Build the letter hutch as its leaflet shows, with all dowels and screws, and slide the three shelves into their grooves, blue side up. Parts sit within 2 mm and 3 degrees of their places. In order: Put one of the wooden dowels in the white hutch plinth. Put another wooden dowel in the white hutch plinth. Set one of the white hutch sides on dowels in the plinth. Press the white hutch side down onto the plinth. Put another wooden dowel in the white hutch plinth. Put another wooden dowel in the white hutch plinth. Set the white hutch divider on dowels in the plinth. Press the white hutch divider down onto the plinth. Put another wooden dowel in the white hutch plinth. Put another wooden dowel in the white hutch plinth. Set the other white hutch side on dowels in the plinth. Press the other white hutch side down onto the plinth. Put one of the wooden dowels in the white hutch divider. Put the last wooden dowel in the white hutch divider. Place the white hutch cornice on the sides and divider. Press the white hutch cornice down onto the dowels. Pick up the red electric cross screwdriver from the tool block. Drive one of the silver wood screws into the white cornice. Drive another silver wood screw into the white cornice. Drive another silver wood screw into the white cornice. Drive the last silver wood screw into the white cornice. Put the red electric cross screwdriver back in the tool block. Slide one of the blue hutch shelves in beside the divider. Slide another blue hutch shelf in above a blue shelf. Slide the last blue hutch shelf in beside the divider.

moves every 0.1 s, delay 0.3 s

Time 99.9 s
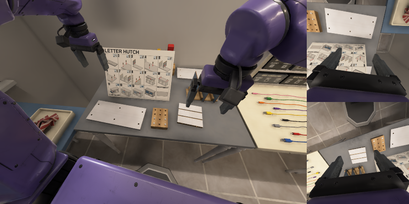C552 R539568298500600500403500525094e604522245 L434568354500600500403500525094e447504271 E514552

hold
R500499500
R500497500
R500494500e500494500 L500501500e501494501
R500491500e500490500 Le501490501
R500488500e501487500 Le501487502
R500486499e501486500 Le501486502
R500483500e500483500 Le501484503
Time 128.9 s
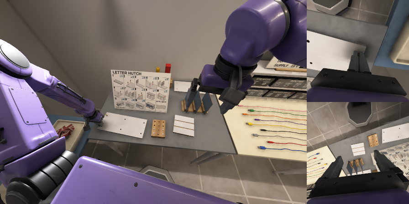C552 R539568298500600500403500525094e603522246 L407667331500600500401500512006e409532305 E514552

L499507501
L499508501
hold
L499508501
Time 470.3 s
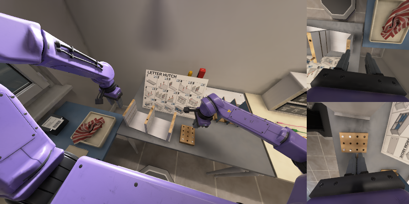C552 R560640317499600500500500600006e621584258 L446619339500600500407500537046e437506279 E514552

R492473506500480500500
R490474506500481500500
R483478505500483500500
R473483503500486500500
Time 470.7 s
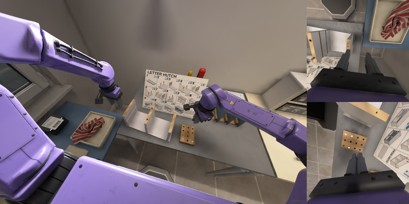C552 R557630319499600500474500596006e619578262 L446619339500600500407500537046e437506279 E514552

R462490501500489499500e479497525 Le500499500
R453496499500491500500
R448500498500492500500
R446500497500493500500
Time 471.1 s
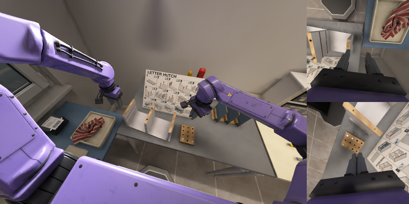C552 R548623321500600500456500590006e614574269 L446619339500600500407500537046e437506279 E514552

R446499497501493500500
R446498497501493501500
R447498498501493501500e462502524
R448498497500493501500e459503522
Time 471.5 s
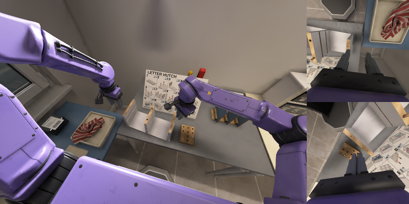C552 R529623320501600500447501585006e602574280 L446620339500600500407500537046e437506279 E514552

R448499499500493501500e457502520
R448500501500494501500e455501517
R451505506501496500500
R455509509
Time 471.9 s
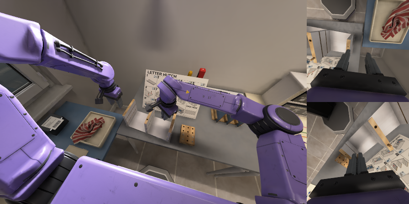C552 R509622319500600500440500580006e587574289 L446619339500600500407500537046e437506279 E514552

R466509509
R478507507
R490504504
R497501501500500501500
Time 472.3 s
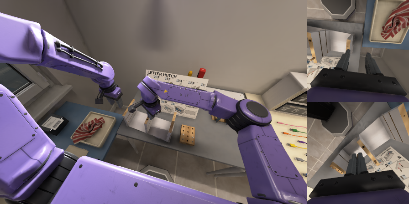C552 R492625322501600500437501577006e571574293 L446620339500600500407500537046e437506279 E514552

R500500500
hold
hold
hold
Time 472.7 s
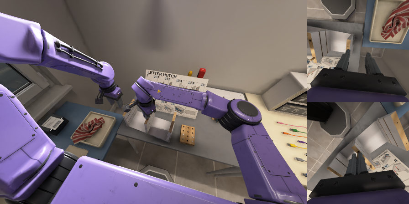C552 R489626323500600500437500577006e568575294 L446619339500600500407500537046e437506279 E514552

R500503500
R499507500
R499509500
R498509501
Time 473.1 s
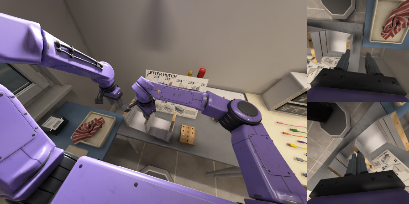C552 R489626323500600500437500577006e568575294 L446620339500600500407500537046e437506279 E514552

R499506501
hold
hold
hold
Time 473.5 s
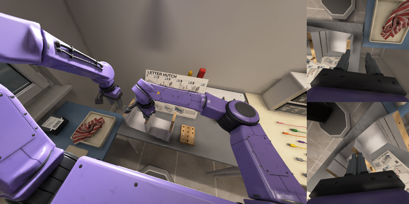C552 R489629323500600500437500577006e568577294 L446620339500600500407500537046e437506279 E514552

hold
R500501500
hold
R500502500
R500502500
R500502500
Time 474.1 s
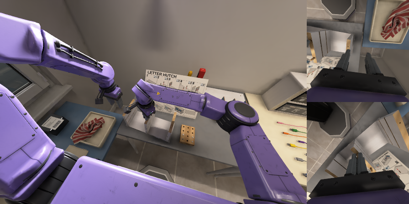C552 R489629323500600500437500577006e568577294 L446620339500600500407500537046e437506279 E514552

R500502500
R500502500
R500502500
R500503500
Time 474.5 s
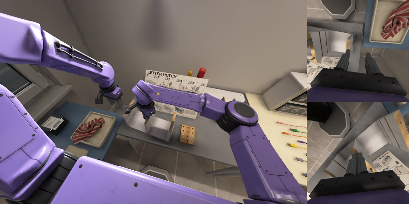C552 R489630323500600500437500577006e568577294 L446620339500600500407500537046e437506279 E514552

hold
R500504500
hold
R500504500
R500505500
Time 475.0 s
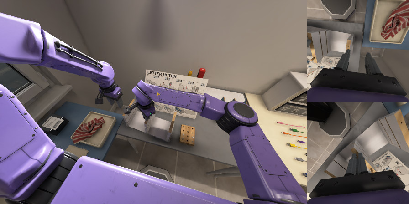C552 R489631323500600500437500577006e568578294 L446620339500600500407500537046e437506279 E514552

hold
R500506500
hold
R500506500
R500506500
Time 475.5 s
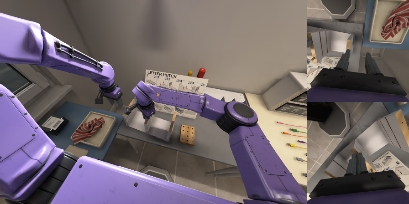C552 R489631323500600500437500577006e568578294 L446619339500600500407500537046e437506279 E514552

hold
R500507500
R500507500
R500507500
R500508500
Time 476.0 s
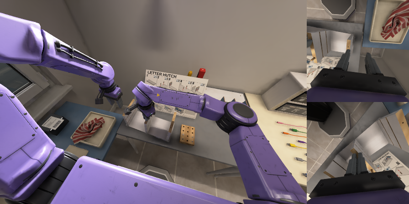C552 R489632323500600501437499577006e568578294 L446619339500600501407500537046e437506280 E514552

hold
R500508500
R499509500
hold
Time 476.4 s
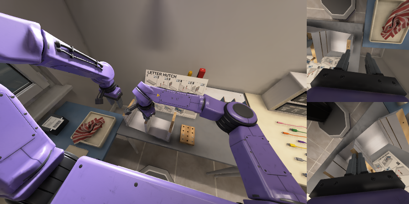C552 R489632323500600501437499577006e568579294 L446619339500600501407500537046e437506280 E514552

R499509500
hold
R499509500
R499509500
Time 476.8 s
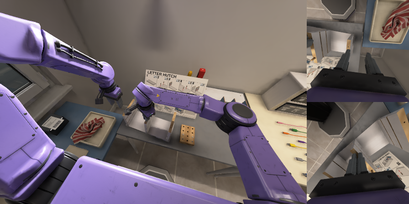C552 R489633323500600501437499577006e567579294 L446619339500600501407500537046e437506280 E514552

R500508500
R500509500
R500510500
hold
R500499501
